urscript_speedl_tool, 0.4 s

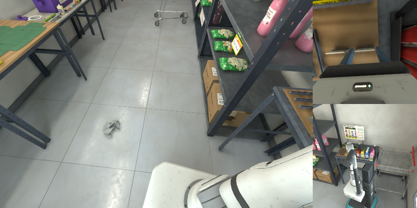R 740 490 206, 34 94 -4, -11 0 -99, 67. Base. Camera 1413, 0 79 61, 100 0 0

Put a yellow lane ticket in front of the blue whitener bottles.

speedl(in_tool([-0.002, 0.000, 0.005, 0.00, 0.00, 0.00]), a=5)
rq_move(141)
set_base([0.000, 0.000, 0.000])
